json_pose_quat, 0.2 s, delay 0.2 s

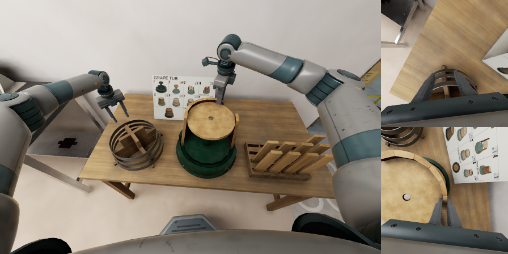R 667 -197 306, 8 -6 -99, 85 -51 10, 14. L 742 366 144, -4 -3 -100, 55 -84 0, 60. Base. Head -5 52. Camera 133 -6 787, 61 -5 -79, -8 -100 0
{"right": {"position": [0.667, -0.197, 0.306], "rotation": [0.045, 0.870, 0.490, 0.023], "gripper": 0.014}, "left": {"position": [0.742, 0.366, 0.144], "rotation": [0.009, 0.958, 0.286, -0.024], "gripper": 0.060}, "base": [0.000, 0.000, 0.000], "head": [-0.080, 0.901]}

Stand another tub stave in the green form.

{"right": {"position": [0.668, -0.197, 0.306], "rotation": [0.044, 0.870, 0.491, 0.023], "gripper": 0.036}, "left": {"position": [0.742, 0.365, 0.144], "rotation": [0.008, 0.958, 0.286, -0.024]}}
